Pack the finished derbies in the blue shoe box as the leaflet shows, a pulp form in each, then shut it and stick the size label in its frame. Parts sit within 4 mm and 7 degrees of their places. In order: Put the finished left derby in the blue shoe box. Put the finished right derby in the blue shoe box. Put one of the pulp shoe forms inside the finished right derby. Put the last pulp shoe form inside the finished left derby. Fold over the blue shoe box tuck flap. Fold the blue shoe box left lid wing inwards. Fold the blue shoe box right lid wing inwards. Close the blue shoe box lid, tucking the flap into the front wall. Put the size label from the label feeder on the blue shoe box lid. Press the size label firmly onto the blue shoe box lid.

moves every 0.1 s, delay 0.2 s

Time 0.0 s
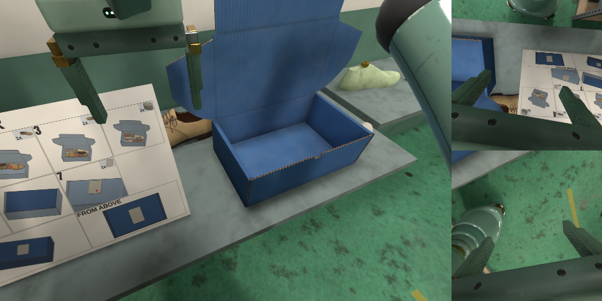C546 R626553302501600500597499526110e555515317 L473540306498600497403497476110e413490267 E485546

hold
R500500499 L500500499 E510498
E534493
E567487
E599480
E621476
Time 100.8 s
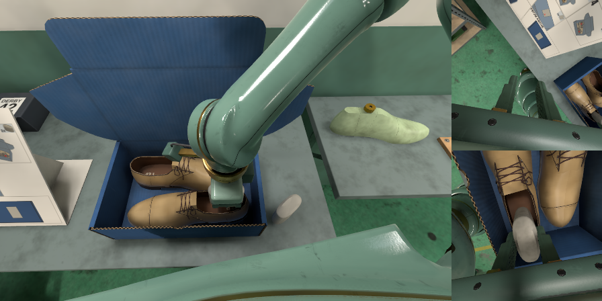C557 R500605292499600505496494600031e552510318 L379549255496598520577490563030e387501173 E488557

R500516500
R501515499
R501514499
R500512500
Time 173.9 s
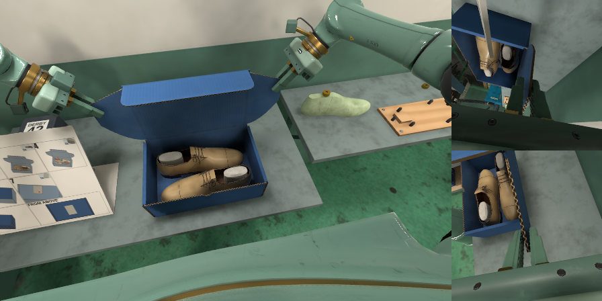C557 R534605373442580487482503598012e595550313 L415604349557581512477501597011e379547271 E488557

R500499499500500500497 L500499499500500500497
hold
hold
L500499501
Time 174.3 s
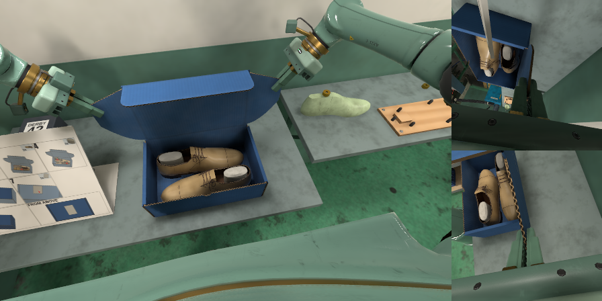C557 R534605373442580486481503598003e595550313 L415604348557581512477502597003e379547271 E488557

hold
R500499500501501500505 L500499500501500500505
hold
hold
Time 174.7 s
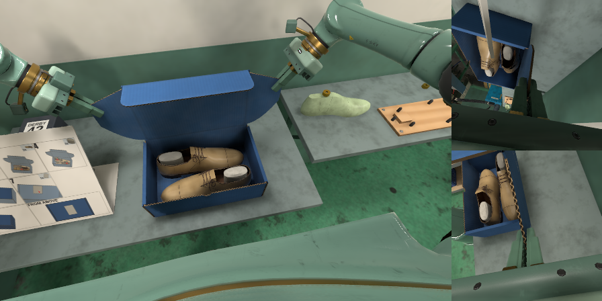C557 R534605373442580486481504598003e595550313 L415604348558581511478502597003e379547271 E488557

hold
hold
R501499496501507500500 L501499496501493501500
R501499492501513500500 L502499492501487501500
R501499489501515500500 L504499489501485501500
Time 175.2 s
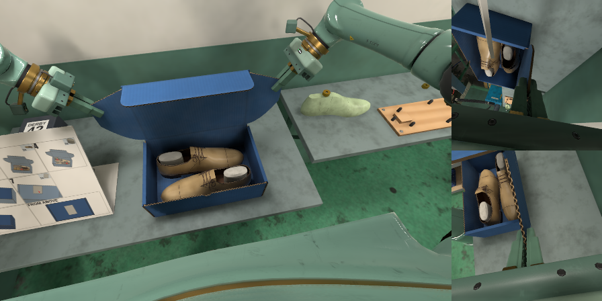C557 R534605373442580487482504598003e595550313 L415604348557581512477502597003e379547271 E488557

R501499489501515500500 L504500490501485501500
R500499490500516500500 L504500491500485501500
R499499490500516500500 L505500491500485500500
R499500490500515500500 L505500491500485500500
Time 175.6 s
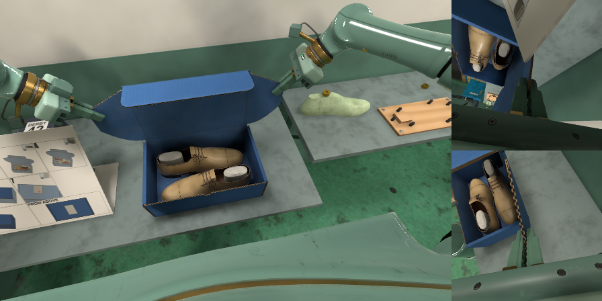C557 R535605369441581499501502600003e605549308 L416604345553582524459500591004e373545262 E488557

R498500490501515500500 L506500492500485501500
R498500490501516500500 L506500493500484501500
R497500491500516500500 L507500493500484501500
R497500491500515499500e507492493 L508500493500485501500e496491493
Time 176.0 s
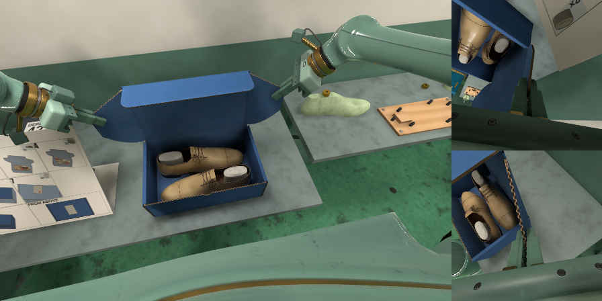C557 R535605364443581514526501596004e612548302 L418603340545582536438500578004e369543255 E488557

R496500491500515499500 L508500494500485501500
R496500491501515499500 L508500494500485501500
R495500491500515500500 L508500494500485501500
R495500492500515500500 L509500495500485501500
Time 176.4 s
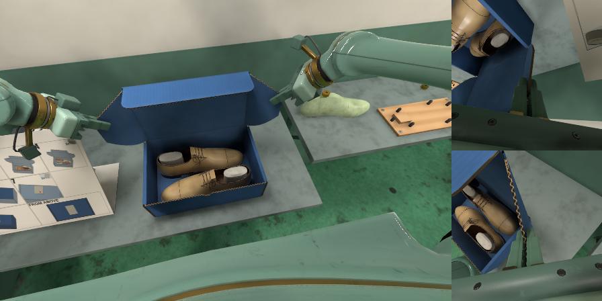C557 R534605359448581527547501588004e615546299 L421604337535582545421499562003e367541251 E488557

R494500492500515499500 L509500496500485501500
R493500492500515499500 L509500496500485501500
R493500493500515500500 L509500496500486501500
R493501493500515500500 L509501497500486501500
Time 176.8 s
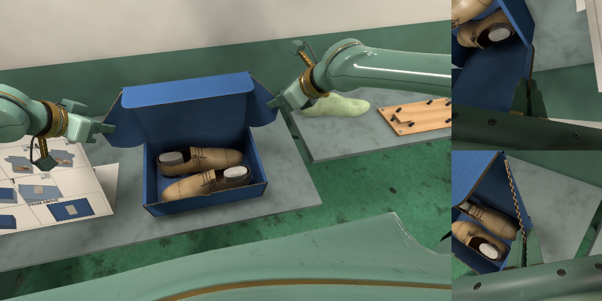C557 R532605355456581538565500576004e616545298 L425604334523582552410499543004e367540251 E488557

R493500494500514500500 L509501498500486500500
R495500497500509500500 L506500499500491500500
hold
hold
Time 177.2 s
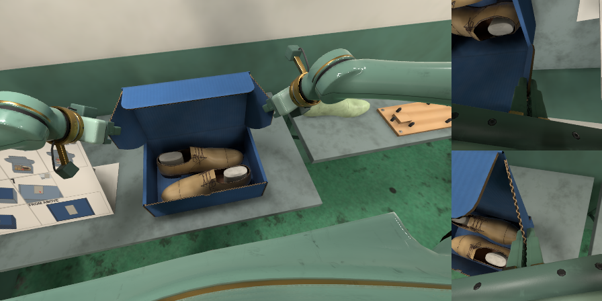C557 R529605352464581547580500561003e614547300 L428604332512582556403498524003e368542254 E488557

hold
R500501500501501500500
R500501500501502500500 L500501500500499501500
R497501498500506500500 L504501500500494501500
R494501496500511499500 L507501500500488501500
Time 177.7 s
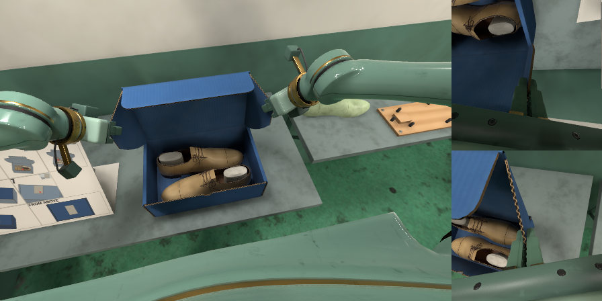C557 R529605352465581547580500560003e613548300 L429604332512582556403498523003e369542255 E488557

R492500496501514499500 L509501500500486501500e509501518
R492500496501514500500 L509501500500486500500
R492500496500514500500e484502514 L509501500500486500500
R492500497500514500500 L509501501501486501500
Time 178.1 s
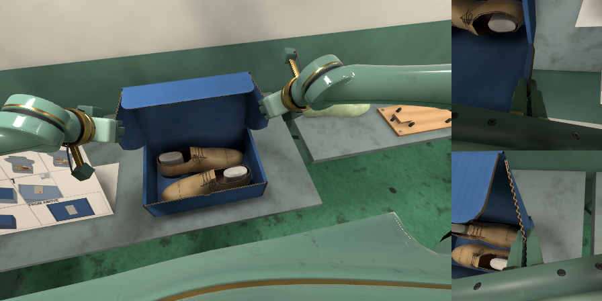C557 R526605350472581552587499548004e610549303 L431604331504582557400498509003e371543260 E488557

R492501497501514500500 L509501501501486501500
R491501497501514500500 L509501501501486500500
R491501498500514500500 L509501502500486500500
R491501499500514500500 L509501503500486500500
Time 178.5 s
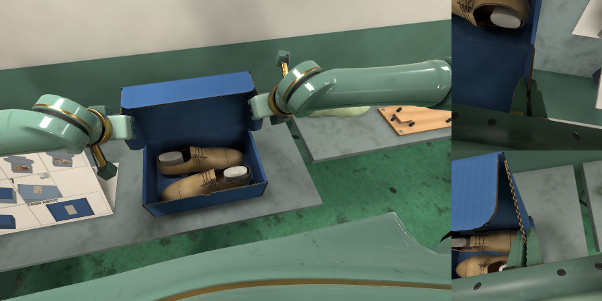C557 R523604348483581557595499530004e602550309 L435603331492582557401497489003e376544268 E488557

R491501499500514500500 L509502503500486500500
R491501500501514500500 L508502503500486500500
R491501500500514500500 L508502504500486500500e521497520
R492501501500514500500 L507502504500487500500
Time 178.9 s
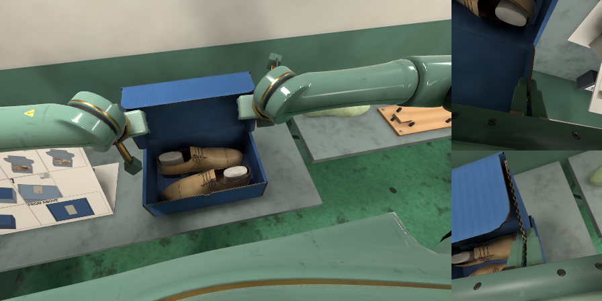C557 R519605347495580559599499510004e593552314 L439603331480581555405497469003e384545276 E488557

R495501501500509500500 L504502503501491500500
hold
hold
hold
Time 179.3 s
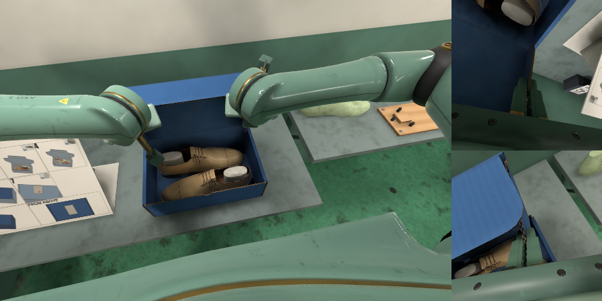C557 R516605346505580559600499494004e583552318 L442603332471581551411497454003e391544283 E488557

R504503498502498501500 L498504496502502501500
R506506494504495501500 L497506492504505501500
R508507492504494501500 L497508490504506501500
R507508492503494501500 L497508490503506501500
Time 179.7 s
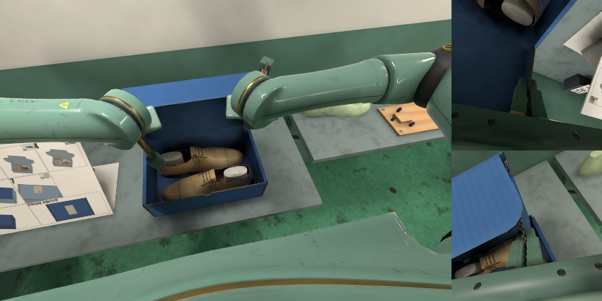C557 R516605345503579562600500496003e584553318 L442604331472580554410498456003e391544283 E488557

R506509491503496501500 L498509489503505501500
R505510490503498501500 L500510489503503500500
R505511490503498501500 L500511489503501500500
R505511491503498501500 L500511490503501500500
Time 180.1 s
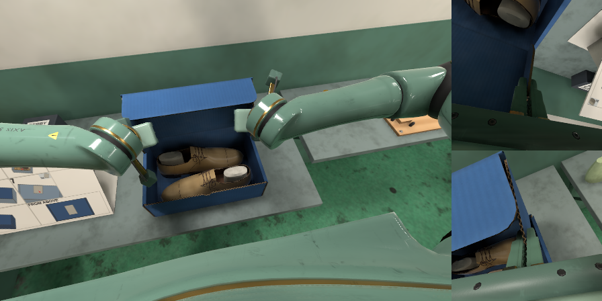C557 R518607343497574567600501504004e590556315 L441606328475575561407499463004e386548279 E488557

R505511491502499501500 L500512490503502500500
R504511491502499501500 L500512491502502500500
R504512491503499501500 L500512491502501501500
R504511492503499501500 L500512491502501501500
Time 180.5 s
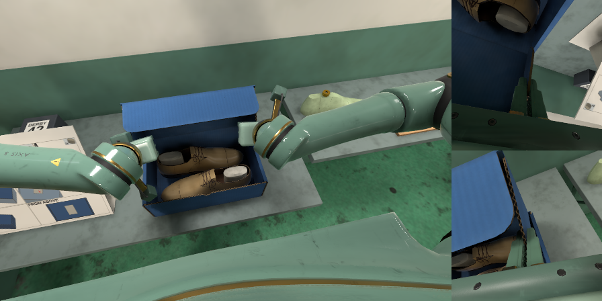C557 R520611339493569572600502507004e592560312 L442609324476570567406501466004e385552277 E488557

R503508495 L500509494501501500500
hold
R501503500
hold
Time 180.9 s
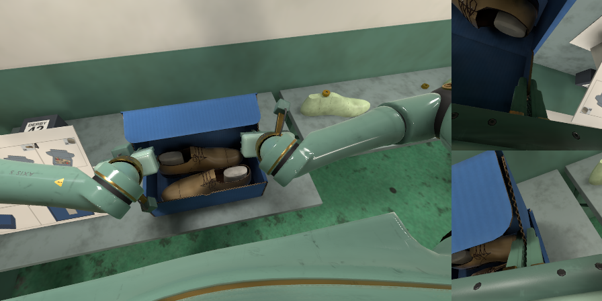C557 R521614336491565576600503510004e594563310 L442613320477566572405501469004e385556275 E488557

R501503500499500500500
R502507497501500500500e500501499 L500507497501500500500
R502510494503500501500 L500511494504500501500e501515494
R502512493504500501500 L501513493504500501500
R503513493504500501500 L501513493504500501500e501521491
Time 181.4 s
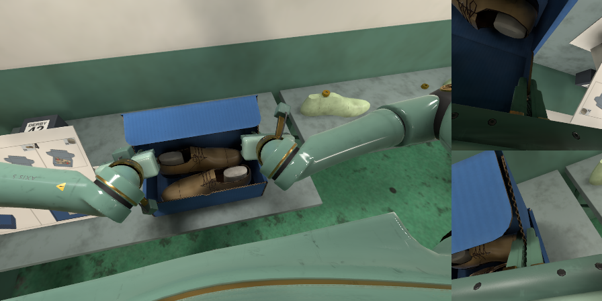C557 R521615335491564576599503510003e594564310 L442614320477565572405502469003e385557275 E488557

R503513494505500501500 L500513494504501501500
R503513494505500501500 L500514494504501502500e501519489
R503513495504500501500 L500514494505500501500
R503514495504499501500 L500514494504500501500e502518490
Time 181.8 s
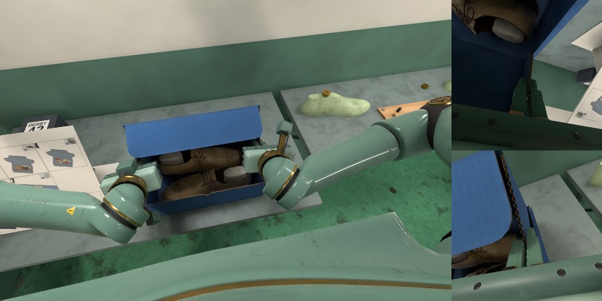C557 R522620332489555583599504511003e594569308 L442618316477557579404502471004e386565271 E488557

R503514495504500501500 L500514495504500501500
R502514496504500501500 L500515495504500502500e503516490
R502514496504500501500e501513490 L500514496504500502500
R502513497504500501500 L500514496503500501500e503513491
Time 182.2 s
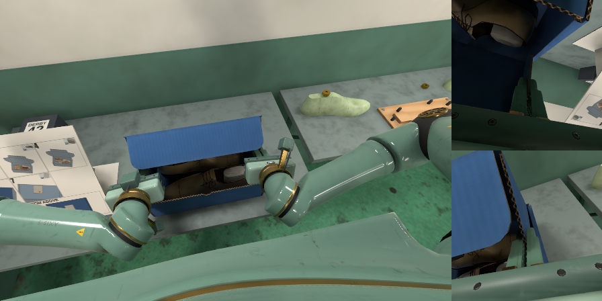C557 R522624330487548586599504513004e593573305 L443622314477550583404503471004e387573267 E488557

R502509498502500500500 L500510498502500501500
hold
R501502501
L499502500498500500500
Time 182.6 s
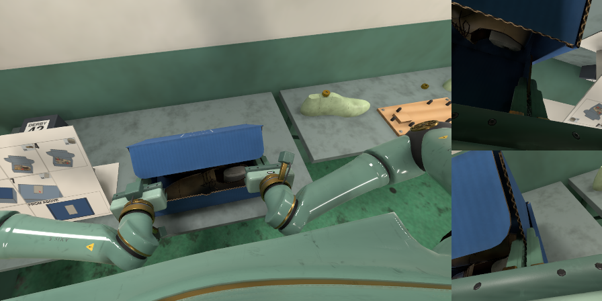C557 R523628329486542590599504514003e593578302 L443627313476543587404503472003e388578264 E488557

hold
R501501501499500500517
hold
hold
hold
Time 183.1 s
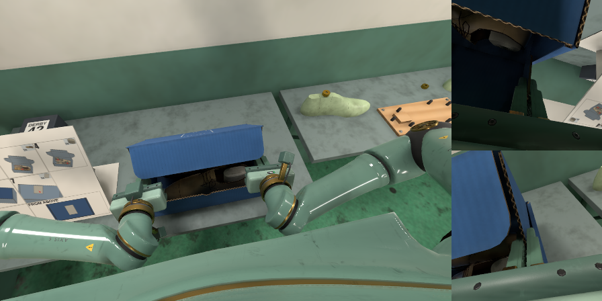C557 R523628329486542590599504514003e593578302 L443627313477543587404503473003e388578264 E488557

R500499498
R501497492
R502493485e508509487
R506489479
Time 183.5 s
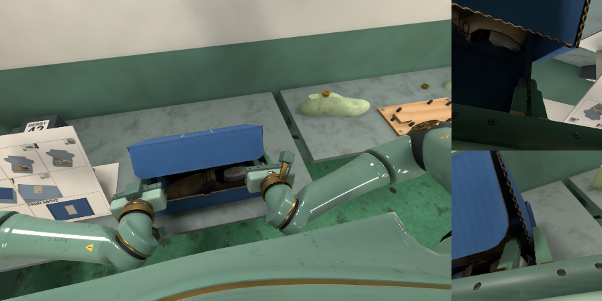C557 R523629329486542589599504514020e593578302 L443627312477543587404503473003e388578263 E488557

R510487477499500500504
R518488486498495498500
R524491498497490496500
R526492507496488494500
